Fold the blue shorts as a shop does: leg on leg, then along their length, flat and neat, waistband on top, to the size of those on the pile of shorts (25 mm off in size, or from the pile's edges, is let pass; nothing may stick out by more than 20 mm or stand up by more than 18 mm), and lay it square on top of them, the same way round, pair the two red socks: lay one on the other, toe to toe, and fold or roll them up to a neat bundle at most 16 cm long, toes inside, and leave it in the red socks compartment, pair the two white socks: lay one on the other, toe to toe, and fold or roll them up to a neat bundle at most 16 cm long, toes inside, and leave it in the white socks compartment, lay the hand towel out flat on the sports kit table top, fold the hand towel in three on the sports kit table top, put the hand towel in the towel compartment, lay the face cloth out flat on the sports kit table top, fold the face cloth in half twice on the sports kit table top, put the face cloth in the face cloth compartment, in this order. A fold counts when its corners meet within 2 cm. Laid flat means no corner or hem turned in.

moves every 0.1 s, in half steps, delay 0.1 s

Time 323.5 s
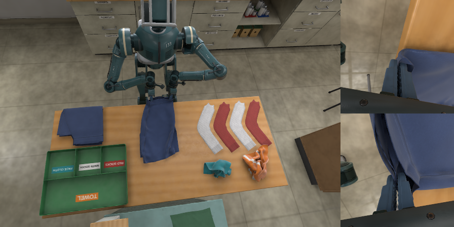C567 R490825411504594466511466407005e418801424 L526824414492593463511464407003e601749426

R499520512486500499500e494518524 L497520514486500497500
R501516508490500499500e495514518 L499516508490500499500
R502510504 L500510504
R502504502498500500500
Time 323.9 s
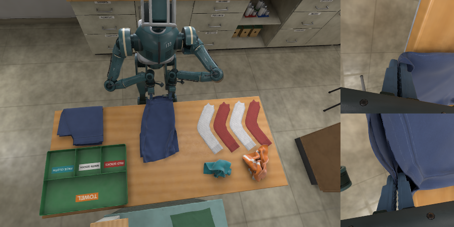C567 R489829413504590456511456411005e417805429 L525828417494588454511454412003e598755425

L500500500
hold
R500498500500500500515 L500500500500500500514
R500500500500500500510 L500500500500500500512
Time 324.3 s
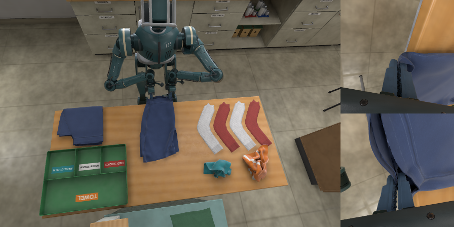C567 R489830413504589455511455411005e417805429 L525829417494588453511454412003e598755425

R500500500
hold
hold
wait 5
R500496500 L500496500
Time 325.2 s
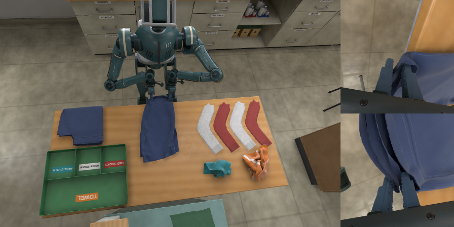C567 R489830414505589455511455411015e417805429 L525829417494588453511454412015e598755425

R500482500e498482500 L500482500e500484500
R500464500e498464500 L500466500e498466500
R500452500e500454500 L500454500e500454500
R500450500e500454498 L500450500e500452500
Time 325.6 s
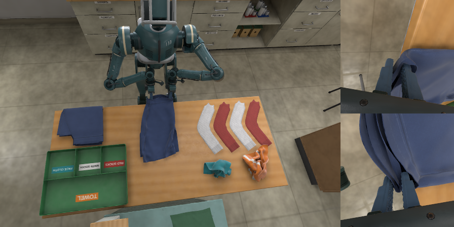C567 R489824414505589455511455411015e417801429 L525824417494588453511454412015e598752425

R500452500e500454498 L500450500e500452500
R500462500e498458502 L500460500e498460500
R500478500e496470504 L500476500e498474500
R500492500
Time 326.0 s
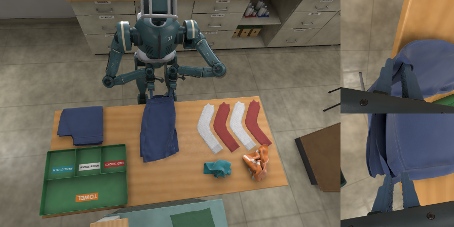C567 R489815413505589455511455411015e417792429 L525814417494588453511454412015e598742425

hold
L500500500
hold
hold
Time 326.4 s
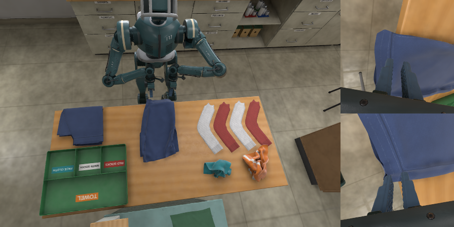C567 R489815414504589455511455411015e417790429 L525814417494588453511454412015e598741425

hold
hold
hold
hold
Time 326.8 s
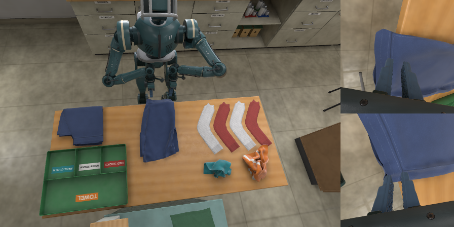C567 R489815414504589455511455411015e417790429 L525814417494588453511454412015e598741425

hold
hold
hold
hold
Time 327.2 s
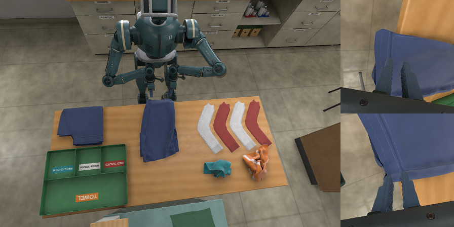C567 R489815414505589455511455411015e417790429 L525814417494588453511454412015e598741425

hold
hold
hold
hold
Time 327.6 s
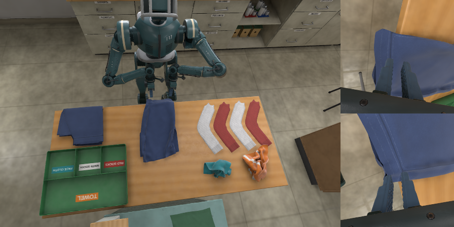C567 R489815414505589455511455411015e417790429 L525814417494588453511454412015e598741425

hold
hold
hold
hold
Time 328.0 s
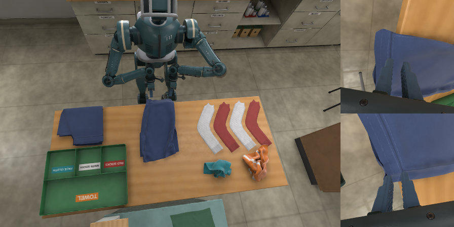C567 R489815414504589455511455411015e417790429 L525814417494588453511454412015e598741425

hold
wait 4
R496496496506494500520 L502496496506502498520
R489490489512488503500 L507492492512504497500
R483486483518482507500 L509486485518506495500
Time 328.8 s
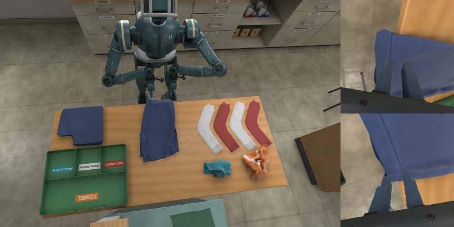C567 R489814413505591458514458410026e417790429 L526813416494590456509457410021e598740425

R480484476521480508500 L512482479523506494500
R480482472523478508500 L512482475527508494500
R480482468523476508500 L510484473527508494500
R482482467523476508500 L510482471524508496500
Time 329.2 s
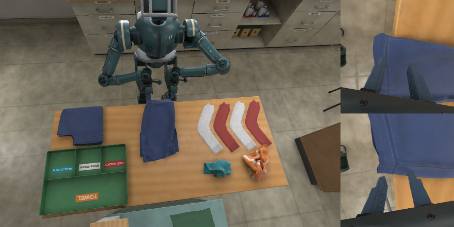C567 R485810408505596473529473408035e412785426 L528810412496596472503472404035e601732426

R481486464523478510500e488458469 L510482471524508496500
R481486462523478510500e489446463 L513482467527506494500
R481484458523476508500e489444465 L509482463525508494500
R481484456520474505500e490444469 L509484461520514496500
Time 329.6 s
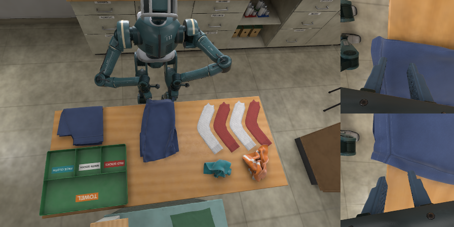C567 R481808401502599489544489411035e410776420 L530807406498599488498488401035e600727426

R483484455514472505500e490446473 L507486462514520497500
R484484451506470502500e490450479 L507488454506526498500
R482484447500468500500e491460485 L506488446502532498500
R482484441500468500500 L508486442500534500500
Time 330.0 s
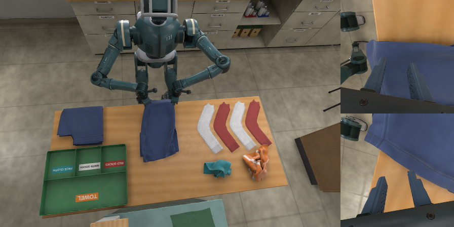C567 R477804390500600500564500423035e408764414 L532803395500600499481499402035e598726425

R483486437500466500500 L508484440500534500500
R487488433498466500500 L509486438498534500500
R489490433498466500500 L506490440498534500500
R491492435500466500500 L505492438500534500500
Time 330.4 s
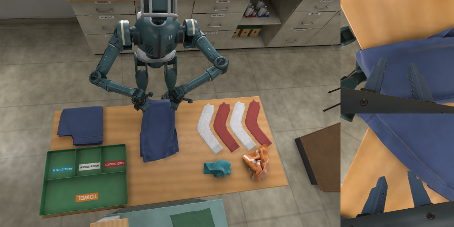C567 R474801376500600500581500441035e408759411 L533800383500600499457499410035e595726423

R493494437500466500500 L505494438500534500500
R494494441498468500500 L506494444498534500500e473498486
R496494444498468500500 L508496448498534500500e477502488
R498494448498470500500 L508496450500534500500e475504488
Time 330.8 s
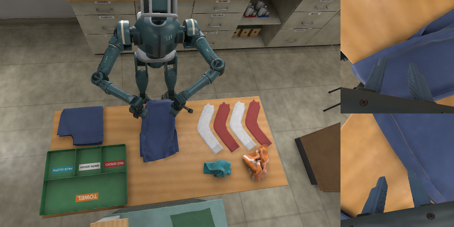C567 R472799362500600500593500462035e412755408 L534799370500600499436499423035e590727420

R500494450498470500500 L506496450500534500500e471510486
R500494452498472502500 L508498450498534500500
R501496454498472502500 L508498450498534500500
R503496456500472500500 L508498452500534498500
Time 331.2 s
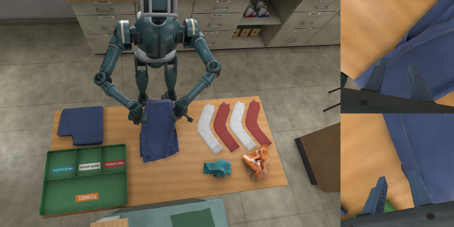C567 R472798353500600500598500481035e418752405 L535798361499600499421499439035e584729417

R503494456500470500500 L505496454500534498500
R503494460498474500500 L505494460498530500500
R505496464498478500500 L505494466498526500500
R504500470500482500500 L502498472500522500500
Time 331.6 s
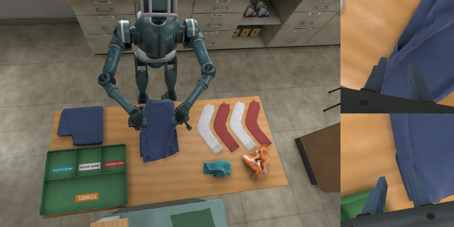C567 R473797343500600499600500503035e425749402 L537797351499600499408499461035e577731415

R502502478500486500500 L500502478500518500500
R501502490498492500500 L501502486
hold
R500500500500500500500 L500498500
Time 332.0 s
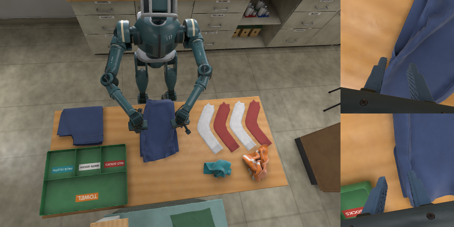C567 R473797339500600499599500512035e429747401 L537797347499600499404499471035e571733414

hold
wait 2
L500500500
R498500502 B501499502
R496500504500502500500 B501498504
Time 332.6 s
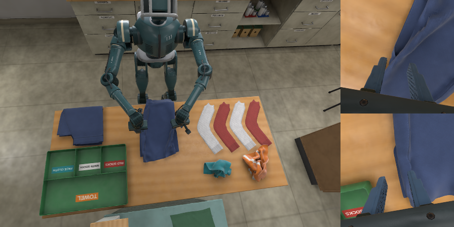C567 R473797339500600499599500512035e430747401 L537797347499600499404499471035e571733414

R494500506 B501496506
R491500507500504500500 B501495507
R489500507 B502495508
R489502509500504500500 B503495509
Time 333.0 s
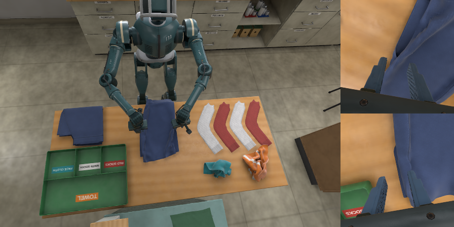C567 R473797339500600499599500512035e428748400 L538797347499600499405499469035e571733414

R491500511500504500500 B503494511
R487500513500506500500 B503492513
R485500512500506500500 B503491514
R482500514500506500500 B503491515
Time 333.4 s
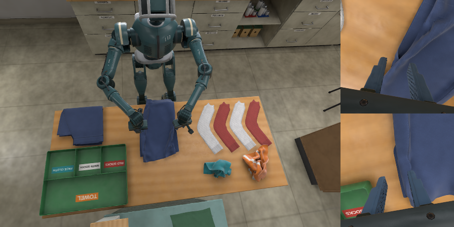C567 R473798339500600499599500512035e424749397 L540797347499600499406499466035e571733415

R484500516500506500500 B504490516
R483500518500506500500 B504489518
R481500517502508500500 B505489519
R479500519502508500500 B505489520
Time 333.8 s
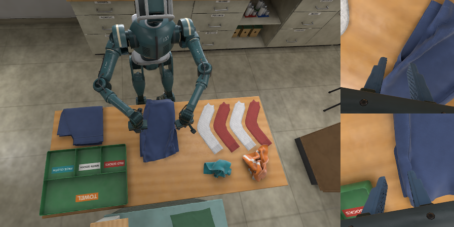C567 R473798339500600499599500512035e419750392 L543797347499600499408499461035e571733417

R480500521500508500500 B505488520
R477502522500508500500 B505487521
R475500521500510500500 B505486522
R477500521500510500500 B506486523
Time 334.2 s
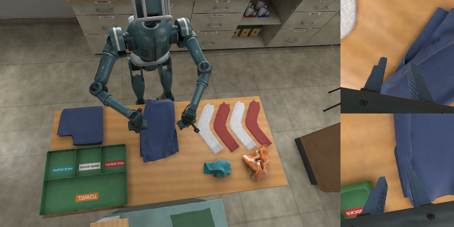C567 R473798339500600499599500512035e415751387 L547797347499600499410499456035e571733418

R476500523500510500500 B506486524
R475500522502510501500 B506486525
R474500524502510501500 B506485525
R474500523500510500500 B506485525
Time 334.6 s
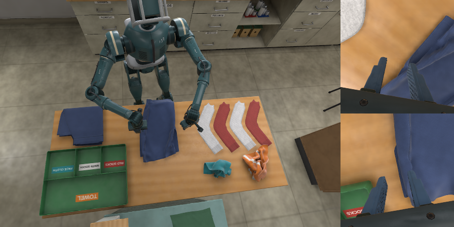C567 R473797339500600499599500511035e410751380 L552797348500600499414499449035e571733421

R473500523500510500500 B506485525
R474500525500510500500 B506485525
R476500525500510500500 B506485525
R473500524503510499500 B506485525
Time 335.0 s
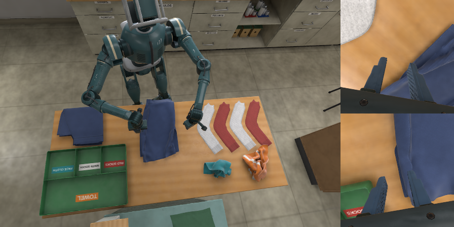C567 R473797339500600499599500511035e406752372 L557797349500600499418499443035e570733423

R473500523503510499500 B506485525
R474500524500510500500 B506485525
R476502524500510500500 B506485524
R475500524500508500500 B506486524
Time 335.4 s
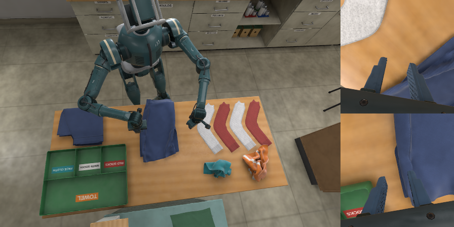C567 R473797339500600499599500511035e402752364 L562797351500600499422499437035e569733425

R475500523500508500500 B506486524
R477500522502510501500 B506487523
R479500521502510501500 B505487522
R477500519500508500500 B505487521
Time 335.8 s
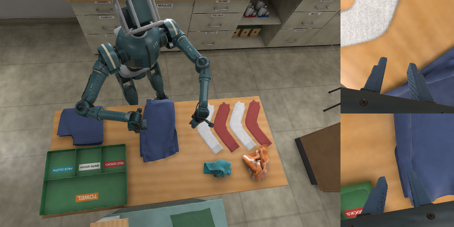C567 R473798339500600499599500511035e400752356 L566797352500600499427499432035e568733427

R479500520500508500500 B505487520
R480500518500508500500 B505488519
R482500517500506500500 B504489518
R482500517500506500500 B504490518
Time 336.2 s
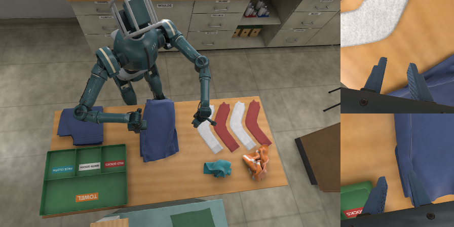C567 R472798339501600499599500511035e398751349 L569797353500600499431499428035e567733428

R482500517500506500500 B504490517
R485500514502506501500 B504491515
R486500512502506501500 B503492513
R486500512500506500500 B503493512
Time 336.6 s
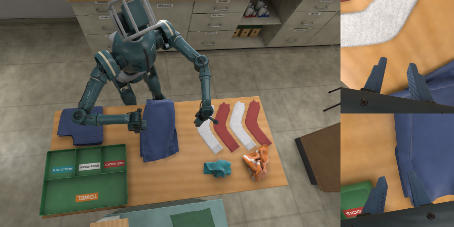C567 R473797339500600500599500512035e398751344 L572797355500600499434499424035e567733430

R489500512500504500500 B503493511
R491500508500504500500 B502494510
R492500507 B502495508
R492500507500502500500 B501496507
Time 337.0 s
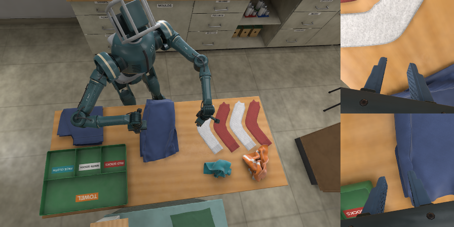C567 R472798339500600499599500512035e398750340 L574797356500600499437499423035e566733430

R495500506500502500500 B501497505
R498500503 B501498504
R499500502
hold
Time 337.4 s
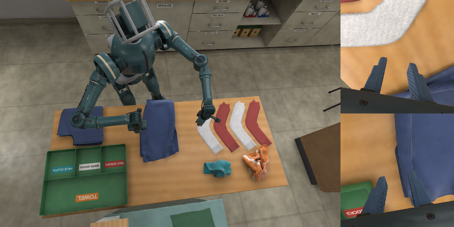C567 R472797339500600499599500512035e398750338 L575797357500600499438499422035e566733431

hold
R501500493500500500495 L480500509500504500495
R504500485 L458500520500510500500
R508502481500502500500 L439498531500514500500
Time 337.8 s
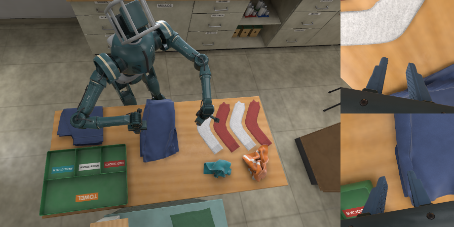C567 R473798338500600499599500512030e398750338 L572797358500600499436499423030e567732432

R508502478 L429496537500516500500
R509504474 L422498540500518500500
R509502474 L423500538502520501500
R509504474500502500500 L423504535502520501500
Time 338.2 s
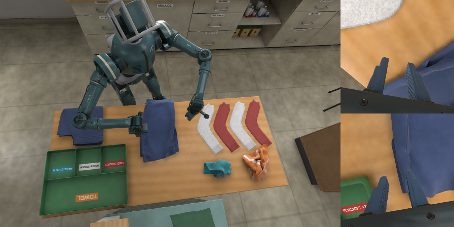C567 R474798333500600500599500511030e399750337 L557797366501600498427499431030e572729438

R509504474 L421504534502518501500
R509506474 L422502532500518500500
R509506476500502500500 L425500532500518500500
R509506474 L424502534502520501500
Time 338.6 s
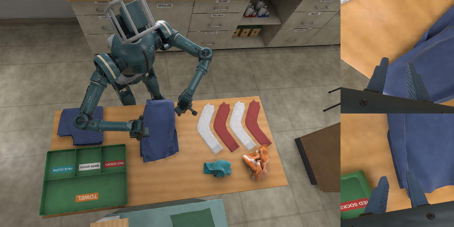C567 R476799327500600500599500510030e402751337 L541797373501600499419500442030e573728440

R509506474 L424504534502520501500e493492492
R509508474 L424506534502520501500e489492486
R510508475499502502500 L422508532500522500500
R510510475 L422508532500524500500
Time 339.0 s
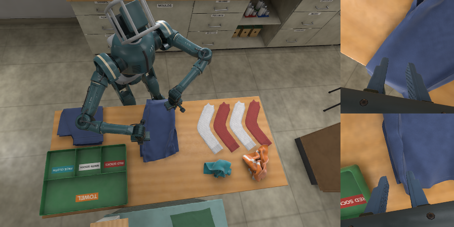C567 R478801322500600500600500509030e404752336 L525798380500600499411500455030e571726438

R510514475500502500500 L424508534502526501500
R510516472 L424516531502528501500
R510516472500502500500 L423524528500530500500
R509518474500502500500 L422528530500530500500
